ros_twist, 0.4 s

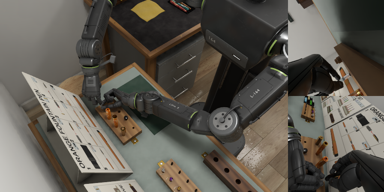R 569 -202 105, -7 -3 -100, 64 76 -7, 5, tips 12 30 104, 20 48 105, 5 48 104, -8 34 52, -17 33 47. L 557 -197 54, 94 -25 -24, 26 97 0, 0, tips 13 -31 105, 13 -48 106, 5 -37 62, -8 -34 56, -18 -33 50. Base. Camera 791 344 917, -37 -45 -81, -78 63 0

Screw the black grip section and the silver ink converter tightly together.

right_twist: {linear: {x: 0.000, y: 0.004, z: 0.000}, angular: {x: -0.10, y: 0.00, z: -1.78}}
right_gripper: {position: 0.000}
right_thumb: {thumb_x: 0.000, thumb_y: 0.006, thumb_z: -0.002}
right_index: {index_x: 0.000, index_y: 0.000, index_z: 0.000}
right_middle: {middle_x: 0.000, middle_y: -0.002, middle_z: -0.002}
right_ring: {ring_x: 0.000, ring_y: 0.000, ring_z: -0.005}
right_little: {little_x: -0.001, little_y: 0.000, little_z: -0.003}
left_twist: {linear: {x: 0.003, y: -0.001, z: -0.002}, angular: {x: 0.00, y: 0.00, z: 0.00}}
left_gripper: {position: 0.000}
left_thumb: {thumb_x: 0.000, thumb_y: 0.000, thumb_z: 0.000}
left_index: {index_x: -0.001, index_y: 0.001, index_z: 0.002}
left_middle: {middle_x: 0.000, middle_y: 0.000, middle_z: 0.000}
left_ring: {ring_x: 0.000, ring_y: 0.000, ring_z: 0.000}
left_little: {little_x: 0.000, little_y: 0.000, little_z: 0.000}
cmd_vel: {linear: {x: 0.000, y: 0.000}, angular: {z: 0.000}}
